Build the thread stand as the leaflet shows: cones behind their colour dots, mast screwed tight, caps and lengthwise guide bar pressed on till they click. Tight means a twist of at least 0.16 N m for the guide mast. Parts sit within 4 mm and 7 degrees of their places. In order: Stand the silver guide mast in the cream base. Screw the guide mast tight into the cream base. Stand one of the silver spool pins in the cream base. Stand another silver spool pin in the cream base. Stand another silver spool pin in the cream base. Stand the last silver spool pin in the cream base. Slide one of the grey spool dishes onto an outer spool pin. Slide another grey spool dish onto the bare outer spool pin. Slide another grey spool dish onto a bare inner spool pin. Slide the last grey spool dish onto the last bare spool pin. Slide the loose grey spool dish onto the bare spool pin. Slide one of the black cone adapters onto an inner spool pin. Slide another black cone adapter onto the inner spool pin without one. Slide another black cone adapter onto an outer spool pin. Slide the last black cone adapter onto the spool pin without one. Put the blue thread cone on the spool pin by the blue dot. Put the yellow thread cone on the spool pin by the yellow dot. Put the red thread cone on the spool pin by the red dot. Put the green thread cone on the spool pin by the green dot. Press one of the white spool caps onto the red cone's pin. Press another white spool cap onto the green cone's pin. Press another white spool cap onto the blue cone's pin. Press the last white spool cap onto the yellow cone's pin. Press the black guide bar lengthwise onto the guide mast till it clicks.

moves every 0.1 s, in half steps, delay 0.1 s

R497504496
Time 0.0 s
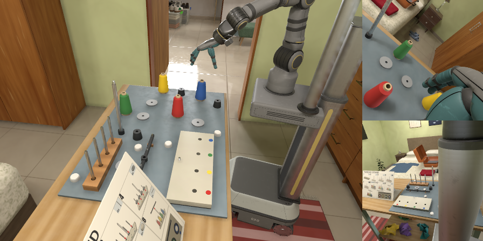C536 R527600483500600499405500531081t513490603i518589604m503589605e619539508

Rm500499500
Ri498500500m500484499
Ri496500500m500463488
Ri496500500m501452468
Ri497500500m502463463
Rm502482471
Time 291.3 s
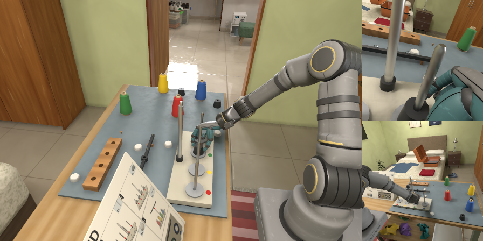C536 R521650413473588461417499556023t512514605i513563606m505538553e588553376

R500508500m500499506
R500494500m500500505
R500472500t500498500i500502500
R498442499500496500500m500500503
R497416501500492500500
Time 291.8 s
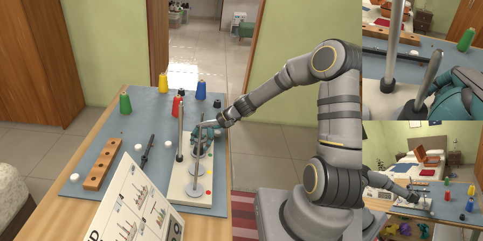C536 R521647413473588461417499556027t512512605i513567606m505536561e587552375

R490386502500488500500m500500501
R478368505498486499500
R448366510498486499500
R415380519498484499500
R379412525498484499500
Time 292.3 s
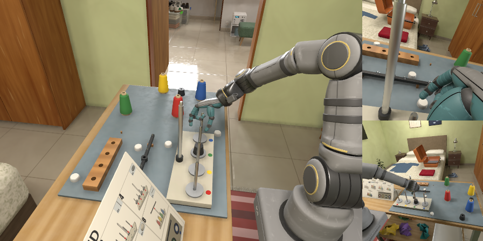C536 R518624414476588459413499550030t512510605i513569606m505536562e584545363

R353448533500484500500
R337478529500484500500
R328498519500486500500
R328508492500486500500
R336512458502486501500
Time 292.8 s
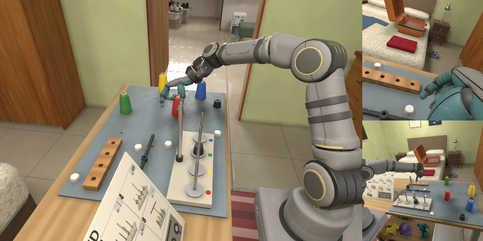C536 R491610419482588456408501539030t512510605i513569606m505536563e573553373

R353514417501486503500
R376514384501486503500
R400518362501486503500
R418526353502484501500
R436546366500486500500
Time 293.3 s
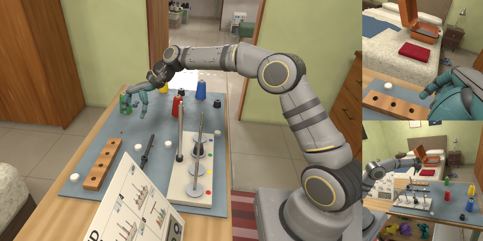C536 R464610404486588454405501530030t512510605i513569606m505536563e558559374

R451562387500488500500
R463566415499490502500
R474560439
R484544463
R492530480500498500500
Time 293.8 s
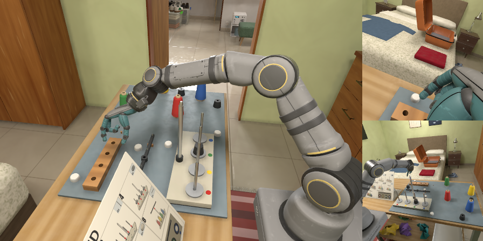C536 R454619382490588453402500522030t512510605i513569606m505536563e553559369

hold
hold
hold
hold
R500516500
R499532497498496499500
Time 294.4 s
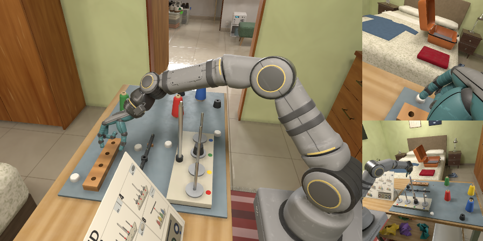C536 R453621380490588453402500521030t512510605i513569606m505536563e552560369

R497562492495494497500e478520500
R495596487493492496500e459530493
R494620486494490499500e444538482
R495628488499490502500e439540475
R495616496505492503500e443538470
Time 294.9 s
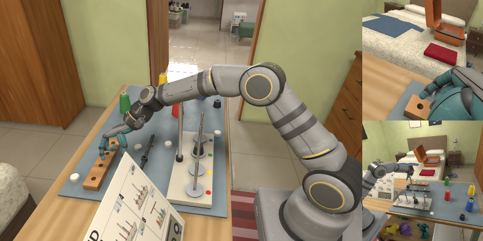C536 R452634378493586450401502517030t512510605i513569606m505536563e547564369

R497590501507494504500e457528470
R499558502
R499534502
hold
hold
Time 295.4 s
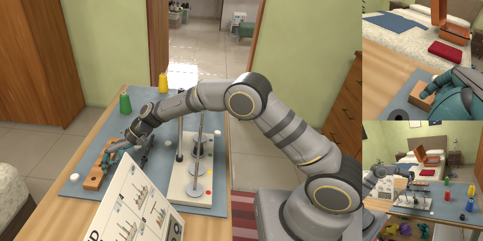C536 R452647378494588452401500513030t512510605i513569606m505536563e539569364

hold
R501512498
R500522491
R500534482
R499550475
R498562472502500501500t500503500i500497500
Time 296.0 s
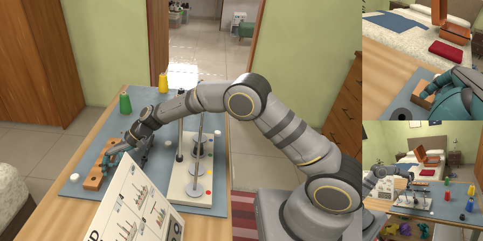C536 R452649376494588452401500513030t512510605i513569606m505536563e539569364

R499562479t500505500i500495500
R499554488
R500538496t500505500i500495500
Rt500504500i500494500
Rt500504500i500494500
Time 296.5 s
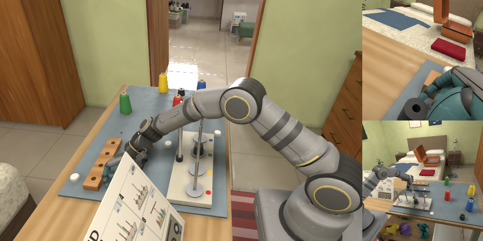C536 R451657373493588453401500513022t513515605i513563606m505536563e537573365

Rt500504500i500493500
Rt500501499i500497499
Rt501505499i501493498m500500499
Rt501510498i502490497m500500497
Rt501512498i501489498
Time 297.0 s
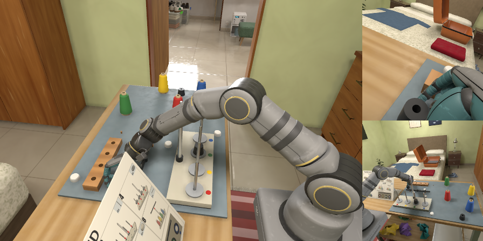C536 R451657373493588453401500513018t513516604i513558605m505536562e537573365

Rm500500497
Rm500500497
hold
Rm500500497
R500510500
R500496500
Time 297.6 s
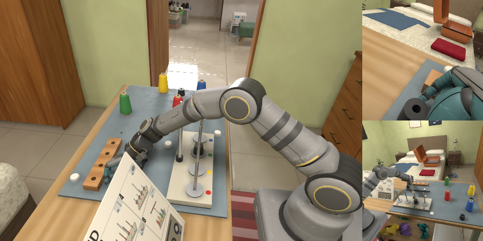C536 R451657373493588453401500513017t513517604i512558606m505536557e537573365

R500476500t500511498i502490497m500500498
R500446500500502500500
R500420500
R500392500500504500500m500501498
R502372501500504500500
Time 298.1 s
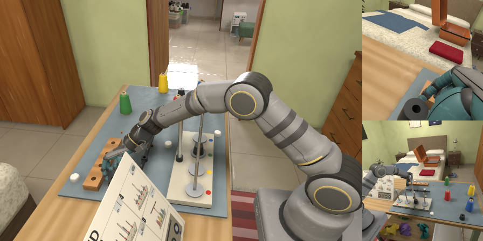C536 R451647373493588453401499514017t513517604i513558605m505537554e539568363

R502358501500504500500
R504350500498506499500
R512348499
R527350500501506498500
R559368498501504498500
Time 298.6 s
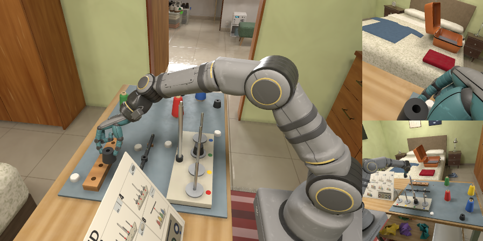C536 R452617373491588453402500518018t513517604i513558605m505537553e546556356

R592390498500506500500
R625428499
R648462503498504499500
R658488513499504497500
R663504526499504497500
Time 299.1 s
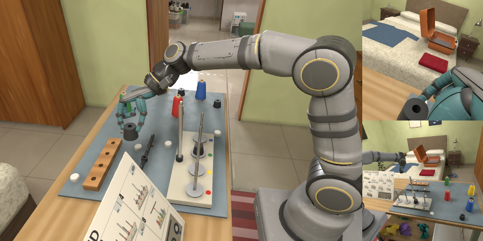C536 R473597373489588454402499521018t513517604i513558605m505537553e564544348

R658510546499504497500
R652514563500504500500
R642518583500504500500
R633526596500504500500
R619546598499504497500
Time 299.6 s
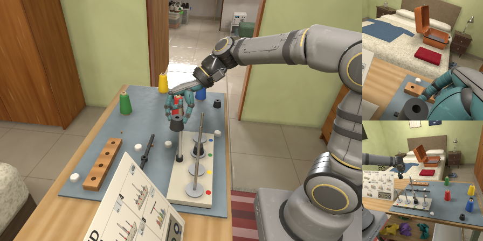C536 R503596384487588454403499525018t513517604i513558605m505537553e580539341

R602568592499504497500
R577588571
R551596550501504498500
R529588527
R514574513
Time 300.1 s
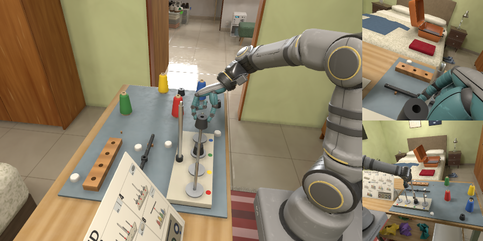C536 R519608398487588454404500527018t513517604i513558605m505537553e578540347

R505550507
R501532503
R500520500
hold
hold
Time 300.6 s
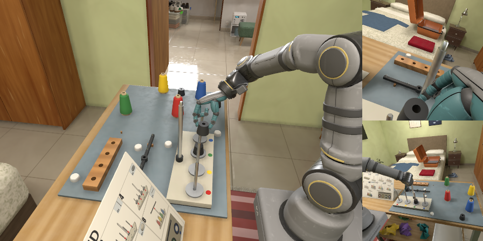C536 R521615400487588455404500528018t513517604i513558605m505537553e576541350

Rt501512498
R498512499
R494514490
R489516477
R485518466
R483520458
R486524464
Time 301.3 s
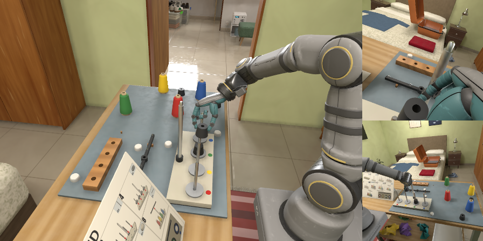C536 R520615397487588455404500528017t513518605i513558605m505537553e577541349

R488528474
R492532485
R495536493
R499544497
R500554500
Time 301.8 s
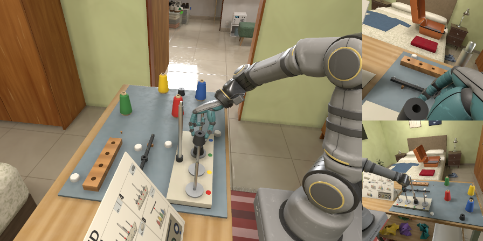C536 R518618392487588455404500528017t513518605i513558605m505537553e577540347

R499570502
R499586502
R497604501
R498614499
R500612500
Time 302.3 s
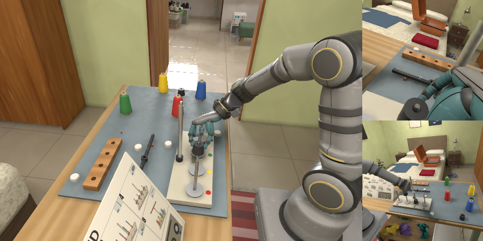C536 R518630392487588454404500528017t513518605i513558605m505537553e572542353

R500602500
R500584500
R500566500t501509498i500493498
R500546500t500503500i500498500
Rt500499500i500501500
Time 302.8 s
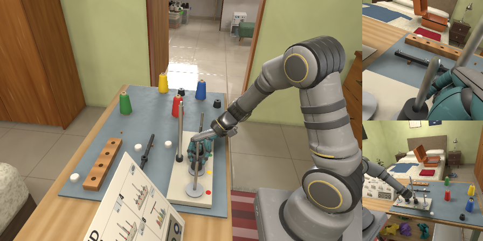C536 R518647392487588454404500528017t513518605i513558605m505537553e565548362

Rt500498500
Rt500498500i501501500
Rt500498500i501502500
Rt500495500i500506500m500500501
Rm500499505
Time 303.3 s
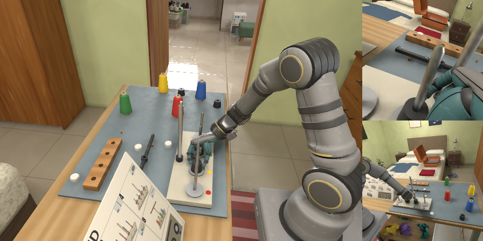C536 R518649392487588455404500528021t513515605i514560605m505537553e564549363

Rt500497500m500500505
R497510501m500500505
R497498501m500500505
R498482499t500499500i500503500
R500458500t500498500m500500503
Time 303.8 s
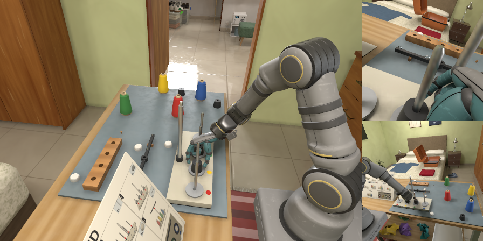C536 R517649392487588455404500528027t513511605i513566605m505537559e565549363

R501436498
R504412497
R507394495
R518388486
R527394477
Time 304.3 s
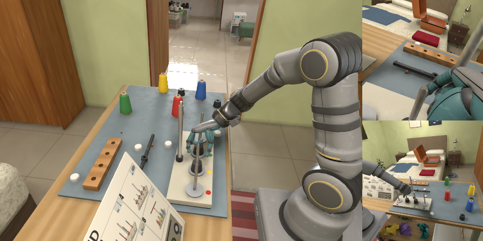C536 R518634391487588455404500528030t513510605i513568605m505537562e571543354

R537416469
R542442465
R538468467
R531488473
R520502483
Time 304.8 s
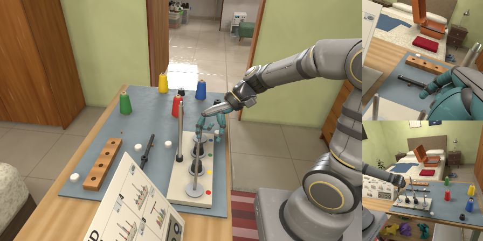C536 R525616386486588455404500528030t513510605i513569605m505537562e584539340

hold
hold
hold
hold
B500498500
B500493500
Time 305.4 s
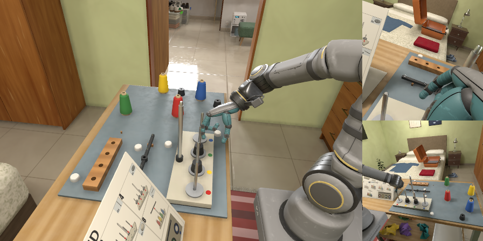C536 R527615384487588455404500528030t513510605i513569605m505537562e587538338

B500485500
B500476500
B499467500
B499460500
B499454500
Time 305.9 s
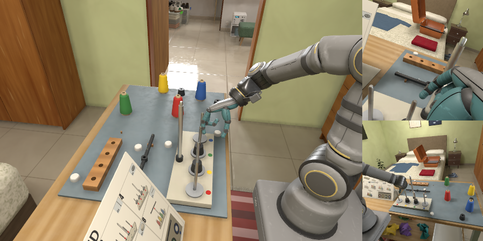C536 R528616393487588455404500528030t513510605i513569605m505537562e588538348

B499447500
B499442500
B499437500
B499433501
R499510502 B499431501
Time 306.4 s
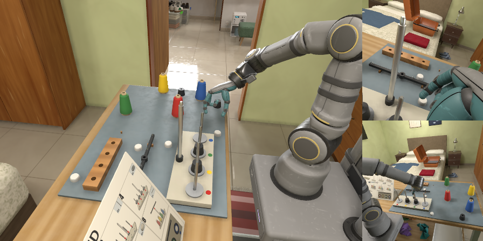C536 R532615422487588455404500528030t513510605i513569605m505537562e592538376

B499429500
B499428500
B499429500
B499430500
B499433500
